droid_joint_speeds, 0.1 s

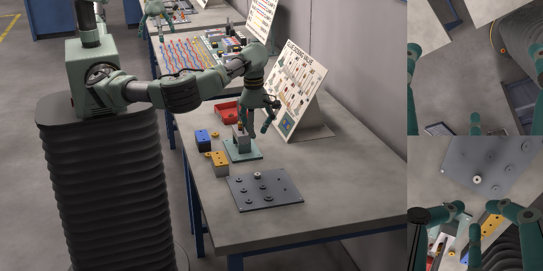R joints 113 62 -107 99 -116 113 3, 470 -392 174, 0 0 -100, -100 8 0, 33, tips 0 -24 146, 21 12 146, -21 12 146. L joints -3 126 28 123 -82 107 -82, 305 335 324, 0 0 -100, 0 -100 0, 142, tips 0 82 147, 71 -41 147, -71 -41 147. Torso joints 353. Base. Camera 21 -1684 864, 19 87 -45, 97 -25 -7

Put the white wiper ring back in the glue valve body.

[-0.30, 0.08, 0.01, 0.03, -0.03, -0.32, 0.12, 0.77, 0.000, 0.000, 0.000, 0.000, 0.000, 0.000, 0.000, 0.000, 0.000, 0.00, 0.01, 0.00, -0.01, 0.00, 0.01, -0.01, 0.00, 0.000, 0.000, 0.000, 0.000, 0.000, 0.000, 0.000, 0.000, 0.000, -0.003, 0.000, 0.000, 0.00]
